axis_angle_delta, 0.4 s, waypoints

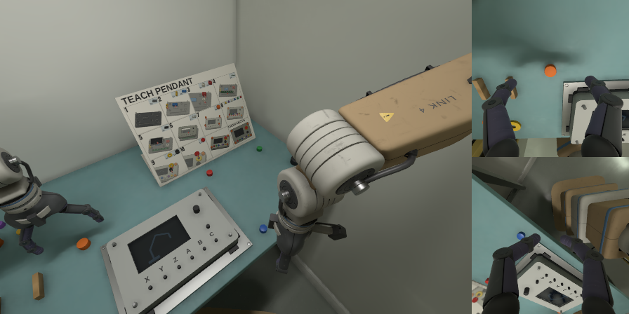R 269 -81 101, 0 0 -100, -99 17 0, 32, tips 0 -25 146, 0 24 147. L 285 429 73, 0 0 -100, 65 -76 0, 115, tips 0 66 146, 0 -65 147. Base. Camera 99 8 564, 69 4 -72, 7 -100 0

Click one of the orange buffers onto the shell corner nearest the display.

right position: 0.0 0.0 -0.1; rotation: 0.57 -0.04 -0.82 0.6; gripper: 3.2; thumb: 0.0 0.0 0.0; index: 0.0 0.0 0.0
left position: 0.0 0.0 -0.5; rotation: 0.26 0.61 0.75 0.1; gripper: 8.5; thumb: 0.0 -1.4 0.0; index: 0.0 1.8 0.0
base: 0.0 0.0 -0.1
